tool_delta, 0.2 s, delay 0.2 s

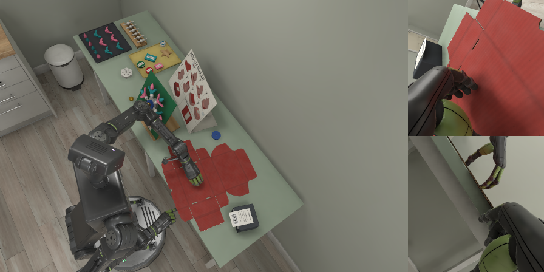R -14 1651 356, 60 77 24, 43 -56 71, 72, tips 15 -12 123, 15 106 124, 6 43 74, -10 40 66, -22 39 60. L 95 1576 575, 32 94 11, -37 2 93, 80, tips 15 1 124, 21 -94 125, 4 -94 125, -12 -95 121, -27 -95 107. Base. Camera 2444, 9 88 47, 100 -10 0

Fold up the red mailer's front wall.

R497511487500500500499t500500500i500500500m500500500r500501500l501500500 L501501502500500500499t500500500i501499500m500500500r500500500l499498499 B500500500
